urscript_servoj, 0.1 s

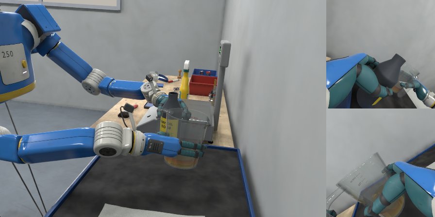R joints 29 25 -5 74 -118 28 -132, 769 -204 103, 48 85 -24, 87 -50 -3, 96, tips 15 -15 121, 20 109 121, 3 106 125. L joints 42 21 -29 69 93 -28 27, 715 -40 122, 0 -98 -20, -100 0 0, 65, tips 15 -7 124, 21 -86 125, 4 -88 125. Torso joints 716. Camera 784 -952 433, -10 95 -30, 99 13 6
servoj([0.5108, 0.4384, -0.0850, 1.2996, -2.0536, 0.4972, -2.3114]) # right
rq_move(0) # right
set_thumb([0.015, -0.015, 0.121]) # right
set_index([0.020, 0.109, 0.121]) # right
set_middle([0.003, 0.106, 0.125]) # right
servoj([0.7395, 0.3675, -0.5083, 1.2006, 1.6281, -0.4945, 0.4750]) # left
rq_move(83) # left
set_thumb([0.015, -0.007, 0.124]) # left
set_index([0.021, -0.086, 0.125]) # left
set_middle([0.004, -0.088, 0.125]) # left
set_torso([0.716])

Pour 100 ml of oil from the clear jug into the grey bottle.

servoj([0.4594, 0.5143, -0.0875, 1.3835, -1.7870, 0.6386, -2.4649]) # right
rq_move(9) # right
set_thumb([0.015, 0.007, 0.124]) # right
set_index([0.021, 0.091, 0.125]) # right
set_middle([0.004, 0.089, 0.127]) # right
servoj([0.6829, 0.3999, -0.5039, 1.3107, 1.6778, -0.5890, 0.4367]) # left
rq_move(122) # left
set_thumb([0.017, -0.041, 0.119]) # left
set_index([0.020, -0.064, 0.123]) # left
set_middle([0.004, -0.075, 0.124]) # left
